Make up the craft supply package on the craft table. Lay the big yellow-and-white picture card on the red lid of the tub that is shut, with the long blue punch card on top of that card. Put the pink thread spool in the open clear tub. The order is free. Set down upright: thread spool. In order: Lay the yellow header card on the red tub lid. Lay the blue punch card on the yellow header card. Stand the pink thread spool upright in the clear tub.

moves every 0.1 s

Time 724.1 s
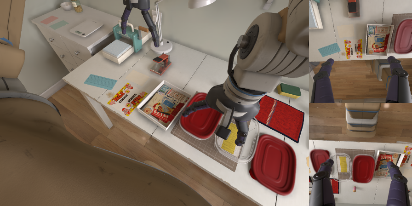C557 R539585286500600500416500554126t500426646i500574647e582508258 L487572368500600500584500446126t500575646i500426647e447498332

R500499498 L500499498
L501500498500499500500
L503504498499497499500
L507512499498493496500
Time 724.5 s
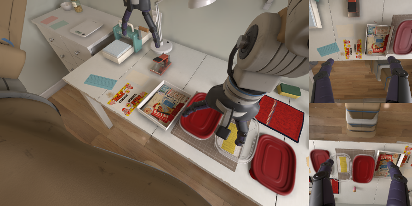C557 R539585286500600500416500554126t500426646i500574647e582508258 L488574368501600499586499449126t500575646i500426647e448499332

L511521500496487494500
L514529501494480491500e495529515
L516535502492474490500e491537517
L515541503490467488500e487544517
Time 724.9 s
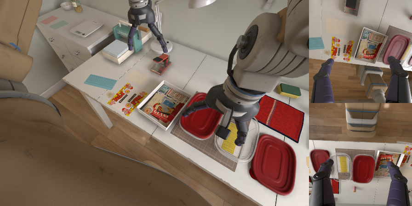C557 R539585286500600500416500554126t500426646i500574647e582508258 L495587369514599491596484478126t500575646i500426647e445510338

L512543506488460488500e482548515
L506546510486453488500e478552511
L497547516485447489500e473553506
L486548521484443491500e470553501
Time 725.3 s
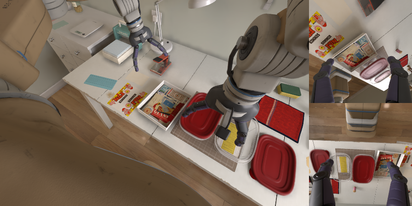C557 R539585286500600500416500554126t500426646i500574647e582508258 L497607375536593489584473547126t500575646i500426647e436530342

L473545525483440492500e466547495
R501499498 L459545528483437494500e463544490
L446541530484437495500e462537486
L437537529486439497500e464530484
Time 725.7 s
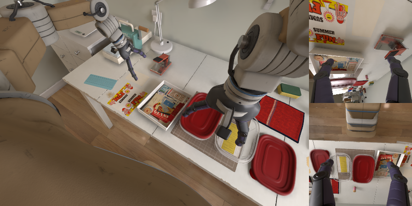C557 R539584286500600500416500554126t500426646i500574647e582508258 L483623386546589502525485596126t500575646i500426647e422547339

L430530528489443498500e466522482
L431522523492449499500e470515483
L434516518495456499500e475510484
L442510513497464499500e480506487
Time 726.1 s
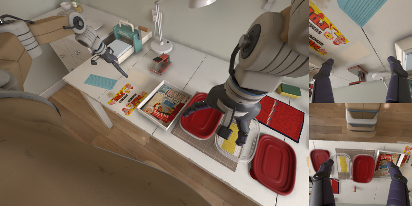C557 R539585286500600500416500554126t500426646i500574647e583508258 L451635398538589525447499585126t500575646i500426647e409554332

L454505509498473500500e487503491
L469503505499481500500
L485500502500490500500
hold
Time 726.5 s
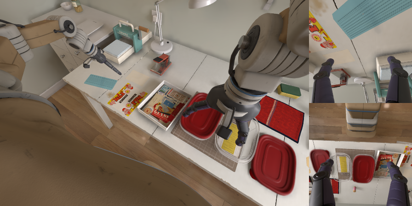C557 R539585286500600500416500554126t500426646i500574647e583508258 L439636401532590531428501570126t500575646i500426647e404555328

hold
hold
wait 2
L500497496
L501496496
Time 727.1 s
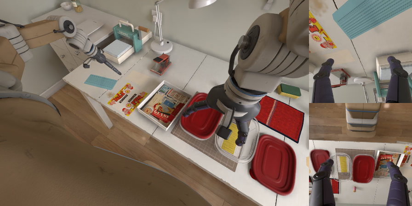C557 R539585286500600500416500554126t500426646i500574647e583508258 L439636401531590531429501570126t500575646i500426647e403555328

hold
hold
hold
L501501498t500495500i500505500
L501504498
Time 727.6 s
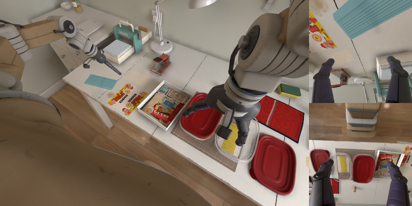C557 R539585286500600500416500554126t500426646i500574647e583508258 L440637401531590531429501570126t500572646i500429647e403555328

L500506498t500495500i500505500
L500506499t500496500i500504500
L500506499i500504500
L500506498t500497500i500504500
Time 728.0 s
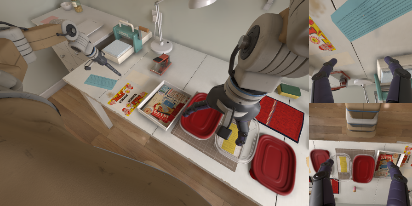C557 R539585286500600500416500554126t500426646i500574647e583508258 L439640401532590531429501570116t500567646i500434647e405556328

L500505498t500497500i500504500
L500505498t500497500i500504500
L500506498t500497500i500504500
L500506498t500497500i500504500
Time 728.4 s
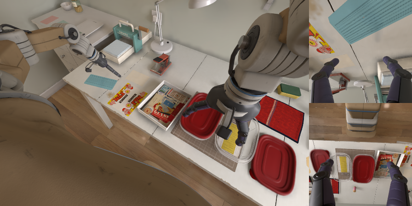C557 R539585286500600500416500554126t500426646i500574647e583508258 L439643401531590531429501570107t500563646i500439647e406558328

L500506497t500497500i500504500
L500505497t500497500i500504500
L500505498t500503500i500504500
L501506499i500504500
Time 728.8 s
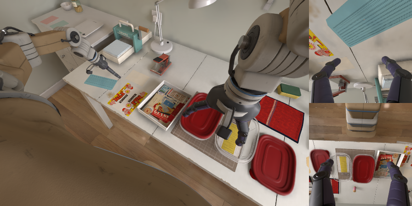C557 R539585286500600500416500554126t500426646i500574647e583508258 L439646401532590531429501570102t500562647i500444647e407559328

L501506498i500504500
L501506498i500504500
L500505498i500504500
L500505498i500504500
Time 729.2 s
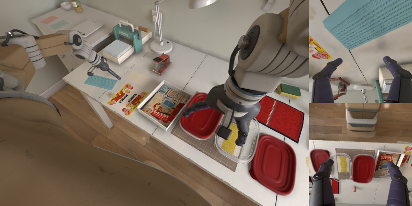C557 R539585286500600500416500554126t500426646i500574647e583508258 L439649401531590531429501570100t500564646i500448647e408561329

Li500504500
L501499498i500505500
Li500505500
Li500505500
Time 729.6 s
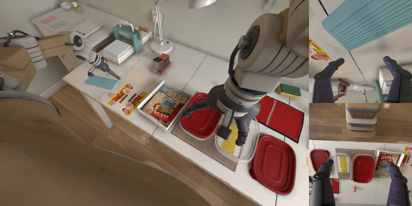C557 R539585286500600500416500554126t500426646i500574647e583508258 L439650401531590531429501570095t500564646i500453647e409562329

Li500505500
Li500505500
Li500505500
Li500505500
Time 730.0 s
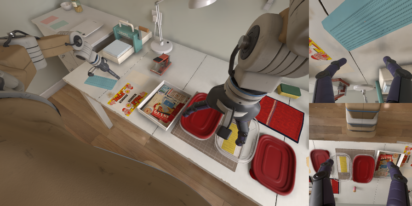C557 R539585286500600500416500554126t500426646i500574647e583508258 L439650401531590531429501570089t500564646i500459647e409562329

Li500505500
Li500505500
Li500505500
Li500505500
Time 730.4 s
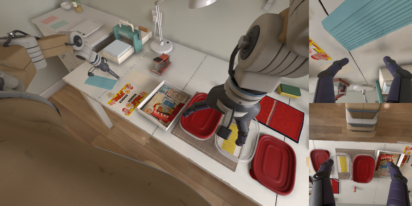C557 R539585286500600500416500554126t500426646i500574647e583508258 L439650401531590531429501570084t500564646i500464647e409562329

Li500505500
Li500505500
Li500505500
Li500505500
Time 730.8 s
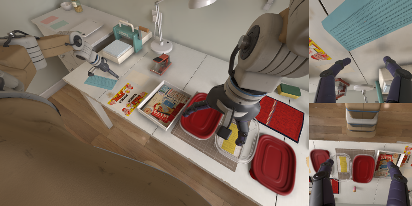C557 R539585286500600500416500554126t500426646i500574647e583508258 L439650401531590531429501570079t500564646i500469647e409562329

Li500505500
Li500506500
Li500506500
Li500506500
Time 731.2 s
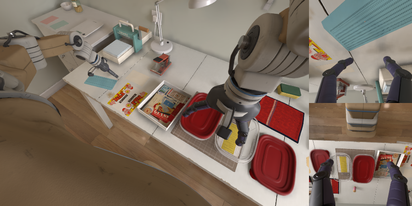C557 R539585286500600500416500554126t500426646i500574647e583508258 L439650401531590531429501570072t500564646i500476647e409562329

Li500506500
Li500506500
Li500506500
Li500506500
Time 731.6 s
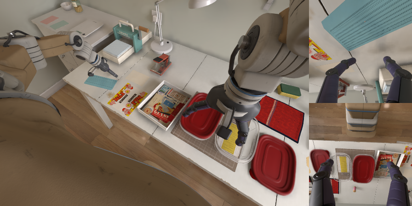C557 R539585286500600500416500554126t500426646i500574647e583508258 L439650401531590531429501570066t500564646i500482647e409562329

Li500506500
Li500506500
Lt500497500i500503500
Lt500483500i500509496
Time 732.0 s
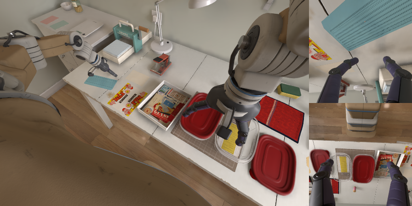C557 R539585286500600500416500554126t500426646i500574647e583508258 L439650401531590531429501570058t500563646i500488647e409562329

Lt500486500i500503500
Lt500488499
Lt500493499
Lt500494500
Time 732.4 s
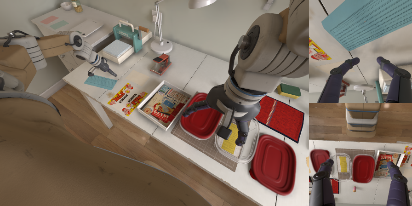C557 R539585286500600500416500554126t500426646i500574647e583508258 L439650401531590531429501570040t500547646i500491647e409562329

Lt500494500
Lt500495500
Lt500495500
Lt500495500
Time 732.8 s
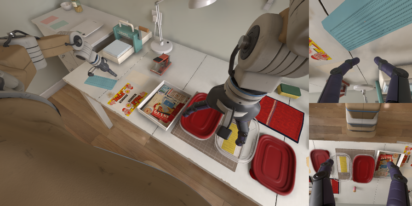C557 R539585286500600500416500554126t500426646i500574647e583508258 L439650401531590531429501570034t500541646i500491647e409562329

Lt500495500
Lt500495500
Lt500495500
Lt500495500
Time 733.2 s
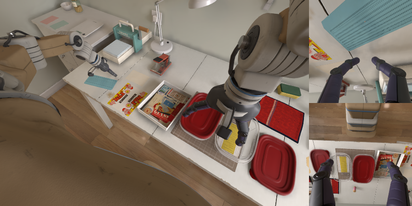C557 R539585286500600500416500554126t500426646i500574647e583508258 L439650401531590531429501570028t500535646i500491647e409562329

Lt500495500
Lt500495500
Lt500495500
Lt500495500
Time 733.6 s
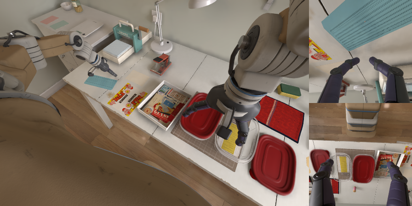C557 R539585286500600500416500554126t500426646i500574647e583508258 L439650401531590531429501570022t500529646i500491647e409562329

Lt500495500
Lt500495500
Lt500495500
Lt500495500
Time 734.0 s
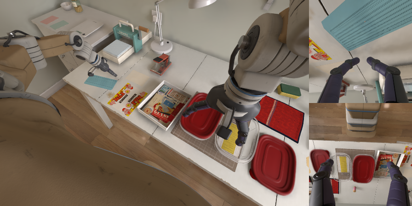C557 R539585286500600500416500554126t500426646i500574647e583508258 L439650401531590531429501570016t500523646i500491647e409562329

Lt500495500
Lt500495500i500505500
Lt500495500
Lt500495500
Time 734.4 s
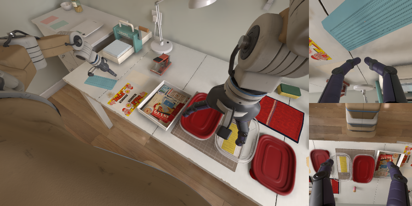C557 R539585286500600500416500554126t500426646i500574647e583508258 L439650401531590531429501570006t500516646i500494647e409562329

Lt500495500
Lt500495500
Lt500495500
Lt500495500
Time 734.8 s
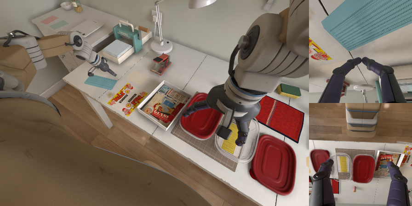C557 R539585286500600500416500554126t500426646i500574647e583508258 L439650401531590531429501570000t500511646i500495647e409562329

Lt500495500
Lt500495500
Lt500494497i500509495
Lt500487493i500521489
Lt500481489i500530481
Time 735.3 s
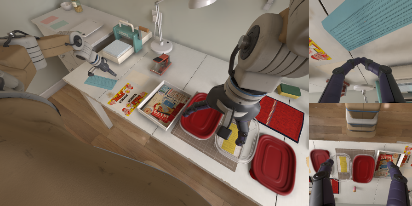C557 R539585286500600500416500554126t500426646i500574647e583508258 L439650401531590531429501570000t500507646i500496646e409562329

L500499498t500478487i500533478
L500504498
L501510498
L501509498
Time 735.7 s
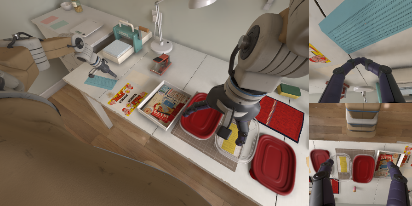C557 R539585286500600500416500554126t500426646i500574647e583508258 L439653401532590531429501570000t500506645i500496646e410563329

L501504498
hold
L500499498
L500500498
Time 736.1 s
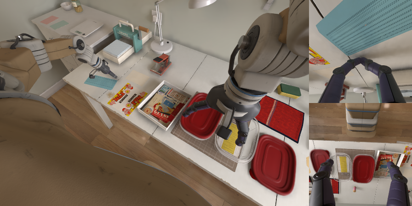C557 R539585286500600500416500554126t500426646i500574647e583508258 L439654401532590531429501570000t500506645i500496646e411564329

hold
L500500498
hold
hold
L500500497
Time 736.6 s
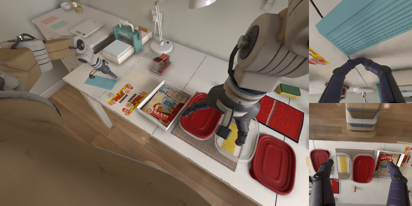C557 R539585286500600500416500554126t500426646i500574647e583508258 L439654401532590531429501570000t500506645i500496646e412564330

L499500495
L498500492
L495500487
L493500483
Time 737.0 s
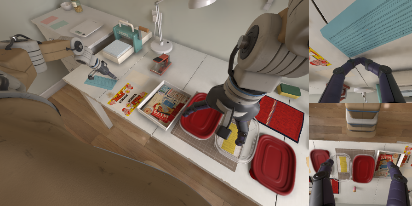C557 R539585286500600500416500554126t500426646i500574647e583508258 L438654399531589532428500570000t500506645i500496646e408564328

L492500481
L493500481
L493500481
L493500481
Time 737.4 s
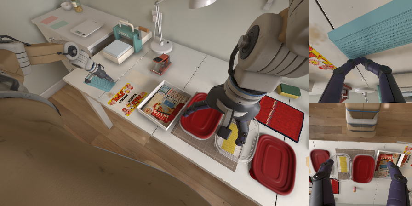C557 R539585286500600500416500554126t500426646i500574647e583508258 L435654392531589532428500570000t500506645i500496646e401562324

L492500481
L492500481
L492500481
L493500482
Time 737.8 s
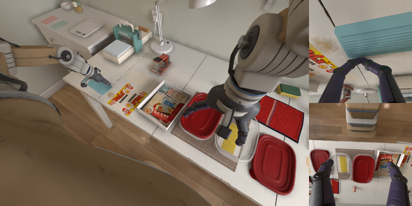C557 R539585286500600500416500554126t500426646i500574647e583508258 L433654386531589532428500570000t500506645i500496646e395558320

L494500485
L496500488
L498500492
hold
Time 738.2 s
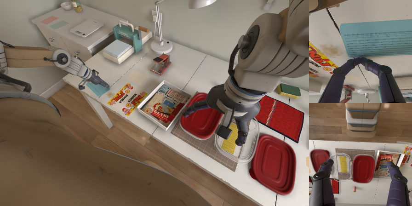C557 R539585286500600500416500554126t500426646i500574647e583508258 L431654383532589532428501570000t500506645i500496646e393556318

hold
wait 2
L499500497499501501500
L498500495
L496500493
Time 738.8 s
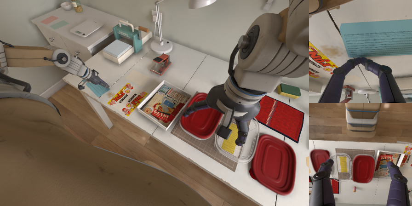C557 R539585286500600500416500554126t500426646i500574647e583508258 L430654382531590531429501570000t500506645i500496646e393556318

L494500490
L492500487
L491500485
L490500485
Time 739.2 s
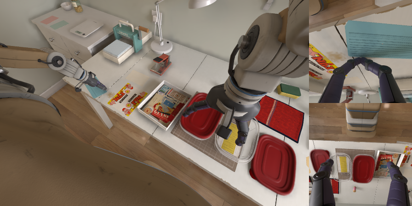C557 R539585286500600500416500554126t500426646i500574647e583508258 L427654378531590531429500570000t500506645i500496646e390553317

L490500485
L490500486
L491500485
L491500486
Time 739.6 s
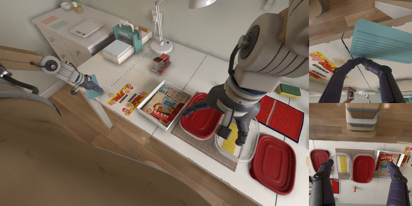C557 R539585286500600500416500554126t500426646i500574647e583508258 L424654373531590531429500570000t500506645i500496646e388549315

L492500487
L495500490
L497500493
hold
